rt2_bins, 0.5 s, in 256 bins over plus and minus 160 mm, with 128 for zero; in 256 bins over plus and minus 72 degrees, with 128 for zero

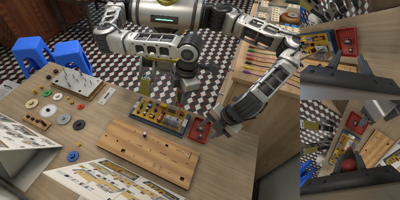R 404 125 172, 0 0 -100, 87 49 0, 29. L 440 248 50, -7 -34 -94, 52 79 -32, 50. Base. Camera 838 124 673, -61 -17 -77, -24 97 -2

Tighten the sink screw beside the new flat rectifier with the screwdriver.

0 128 129 128 128 128 24 254 128 128 128 128 128 128 139 128 128 128
